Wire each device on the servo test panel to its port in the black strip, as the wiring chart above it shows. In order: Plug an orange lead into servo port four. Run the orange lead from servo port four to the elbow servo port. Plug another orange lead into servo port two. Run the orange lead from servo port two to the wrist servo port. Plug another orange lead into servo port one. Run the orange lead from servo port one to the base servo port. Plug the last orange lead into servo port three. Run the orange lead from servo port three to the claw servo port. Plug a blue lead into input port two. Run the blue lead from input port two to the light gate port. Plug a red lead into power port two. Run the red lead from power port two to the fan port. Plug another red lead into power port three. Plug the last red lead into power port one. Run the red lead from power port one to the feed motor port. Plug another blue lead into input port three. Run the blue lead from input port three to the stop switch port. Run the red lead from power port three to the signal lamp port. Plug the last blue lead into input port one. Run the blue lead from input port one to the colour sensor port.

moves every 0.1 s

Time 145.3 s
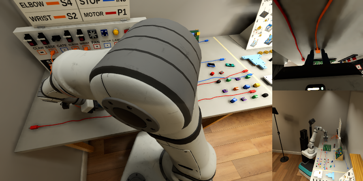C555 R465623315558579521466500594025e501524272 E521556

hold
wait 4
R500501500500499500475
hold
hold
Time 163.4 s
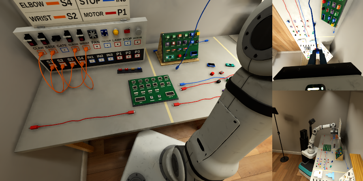C555 R579526377559579518471500596011e545516281 E521556

R478470495500494499500
R472466493501493499500
R473473494501493499500
R472480495500493499500
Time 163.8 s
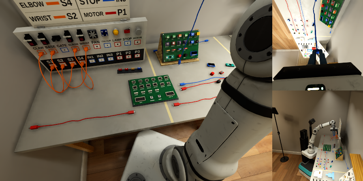C555 R570515375558578524463499593011e543516281 E521556

R469485494500492499500
R462491494501490498500
R454494493501488498500
R447497492501486498500
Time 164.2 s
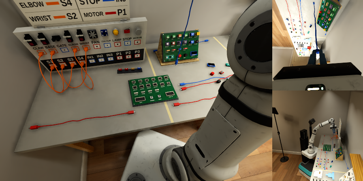C555 R554510373557576533450500587011e539515277 E521556

R445499494501485498500
R445499493502485499500
R444499494502486499500
R444499494501486499500
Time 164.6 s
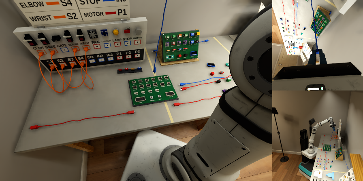C555 R532509370551573545434500575011e536514271 E521556

R443500493501486498500
R444500492502485499500
R444499491502485499500
R444499490502485499500
